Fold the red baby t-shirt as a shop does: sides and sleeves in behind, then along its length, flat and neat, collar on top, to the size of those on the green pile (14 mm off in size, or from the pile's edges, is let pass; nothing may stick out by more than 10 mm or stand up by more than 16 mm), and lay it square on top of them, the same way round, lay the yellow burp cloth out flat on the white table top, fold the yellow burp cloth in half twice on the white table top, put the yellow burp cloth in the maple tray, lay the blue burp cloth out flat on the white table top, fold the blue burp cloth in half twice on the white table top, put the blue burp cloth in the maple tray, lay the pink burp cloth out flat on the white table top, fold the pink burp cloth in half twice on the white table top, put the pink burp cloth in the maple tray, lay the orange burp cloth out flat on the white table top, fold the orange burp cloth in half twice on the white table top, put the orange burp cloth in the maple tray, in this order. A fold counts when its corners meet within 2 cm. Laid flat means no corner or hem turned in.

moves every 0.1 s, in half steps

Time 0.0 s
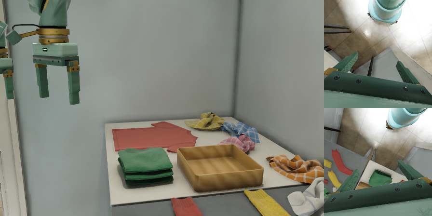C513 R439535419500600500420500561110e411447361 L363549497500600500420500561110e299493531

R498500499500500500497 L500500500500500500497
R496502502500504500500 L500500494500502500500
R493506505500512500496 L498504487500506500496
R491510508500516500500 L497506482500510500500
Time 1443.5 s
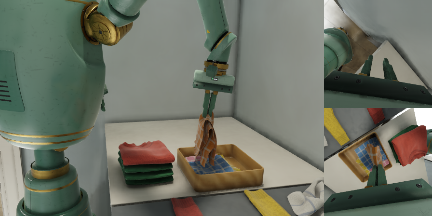C513 R533556460487599501401487509003e509447422 L428584580514595527569471566030e363566538

R502494501500524500500
R502494501501522498500
R500496500501520498500
R498496499500518500500
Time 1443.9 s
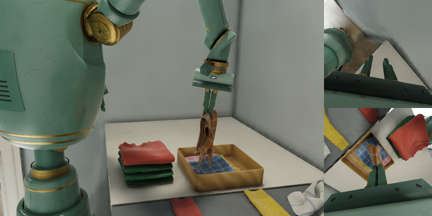C513 R534555460488599503404488526003e508446423 L428584581514595527569471566030e363566538

R500496500500516500500
hold
R500498500
hold
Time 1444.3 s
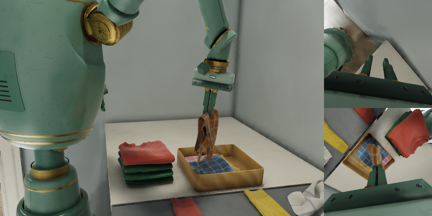C513 R534554460489599504406488533003e508445423 L428584581514595527569471566030e363566538

hold
hold
hold
hold
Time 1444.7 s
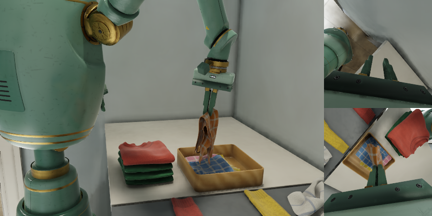C513 R534554460489599504406488533003e508445423 L428584581514595527569471566030e363566538

hold
hold
hold
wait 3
R503492505500498497500
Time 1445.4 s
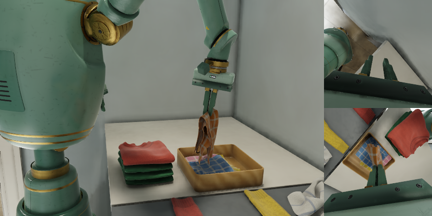C513 R534554460489599504406488533003e508445423 L428584581514595527569471566030e363566538

R511484512498494496500
R514480517498490496500
R516478521500490494500
R516478521498488493500
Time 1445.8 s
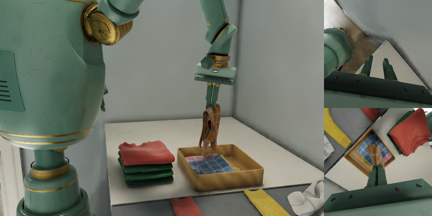C513 R537550464492600502404492527003e508444424 L428584581514595527569471566030e363566538

R516476521498488493500
R514480520500490494500
R513484516500492497500
R508490509
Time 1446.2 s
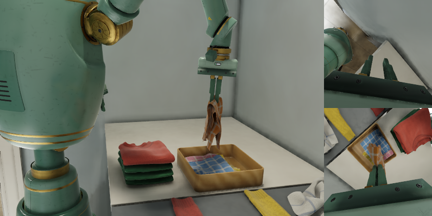C513 R540546468496600501402495519003e508442426 L428584581514595527569471566030e363566538

hold
R500500500501500498500
R498500499
hold
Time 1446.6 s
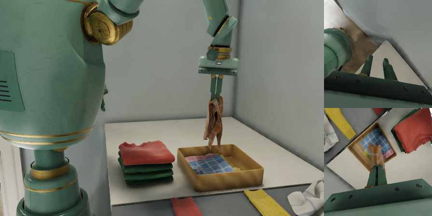C513 R540546468496600501402496518003e508443426 L428584581514595527569471566030e363566538

hold
hold
hold
hold
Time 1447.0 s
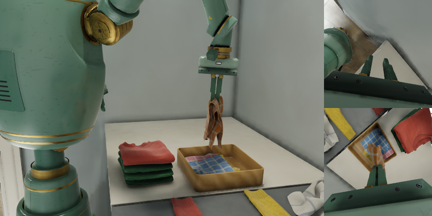C513 R540546468496600501402496518003e508442426 L428584581514595527569471566030e363566538

R532490493
R549486489
R476506503
R408522516498500499500
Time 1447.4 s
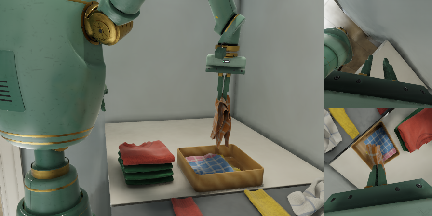C513 R545544467496600501402496518003e509443426 L429584580514595527569471566030e363566538

R484496500
R582470483
R524498494
R427530512
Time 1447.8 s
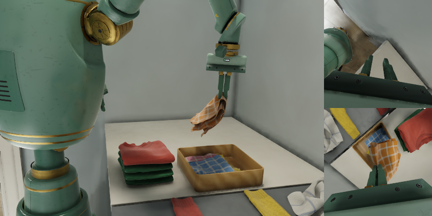C513 R544545467495600501402495518003e508443426 L429584580514595527569471566030e363566538

R481500504
R578464488
R552484491
R473516504
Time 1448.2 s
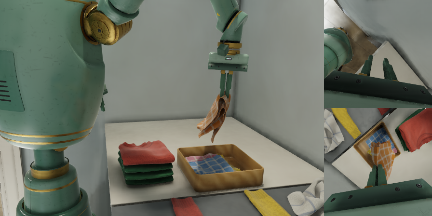C513 R547543467495600501402495518003e509443426 L429584580514595527569471566030e363566538

R454514508
R478502505
R497500500
hold
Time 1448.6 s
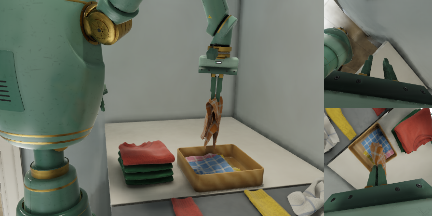C513 R541545468496600501402496518003e508442426 L428584581514595527569471566030e363566538

hold
hold
hold
hold
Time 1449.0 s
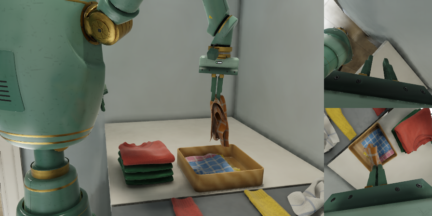C513 R541545468496600501402496518003e508442426 L428584581514595527569471566030e363566538

hold
R500500500
R500500500
hold
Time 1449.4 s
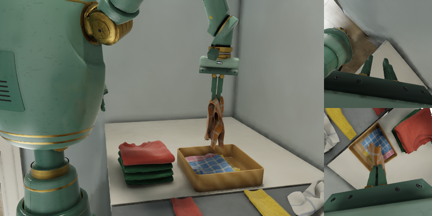C513 R541545468496600501402496518003e508442426 L428584581514595527569471566030e363566538

hold
hold
hold
hold
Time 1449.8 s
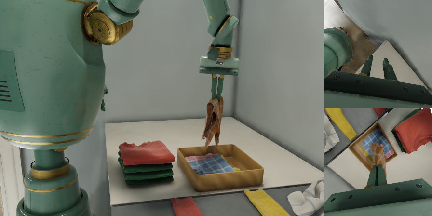C513 R541545468496600501402496518003e508442426 L428584581514595527569471566030e363566538

hold
hold
hold
hold
